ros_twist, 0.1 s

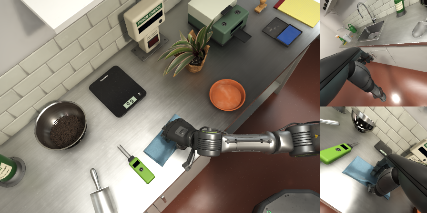R 692 -354 941, 8 -6 -99, 79 -61 10, 30, tips 18 31 148, 25 79 149, 5 80 149, -15 80 144, -33 82 130. L 729 266 1124, 0 0 -100, -100 0 0, 114, tips 18 13 147, 25 -124 148, 5 -124 149, -15 -125 145, -33 -123 122. Camera 655 -10 2009, 8 -42 -90, -100 -2 -8

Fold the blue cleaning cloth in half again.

right_twist: {linear: {x: -0.052, y: 0.042, z: -0.001}, angular: {x: 0.00, y: 0.00, z: 0.00}}
right_gripper: {position: 0.030}
right_thumb: {thumb_x: 0.000, thumb_y: 0.000, thumb_z: 0.000}
right_index: {index_x: 0.000, index_y: 0.000, index_z: 0.000}
right_middle: {middle_x: 0.000, middle_y: 0.000, middle_z: 0.000}
right_ring: {ring_x: 0.000, ring_y: 0.000, ring_z: 0.000}
right_little: {little_x: 0.000, little_y: 0.000, little_z: 0.000}
left_twist: {linear: {x: 0.002, y: -0.003, z: -0.001}, angular: {x: 0.00, y: 0.00, z: 0.00}}
left_gripper: {position: 0.114}
left_thumb: {thumb_x: 0.000, thumb_y: 0.000, thumb_z: 0.000}
left_index: {index_x: 0.000, index_y: 0.000, index_z: 0.000}
left_middle: {middle_x: 0.000, middle_y: 0.000, middle_z: 0.000}
left_ring: {ring_x: 0.000, ring_y: 0.000, ring_z: 0.000}
left_little: {little_x: 0.000, little_y: 0.000, little_z: 0.000}
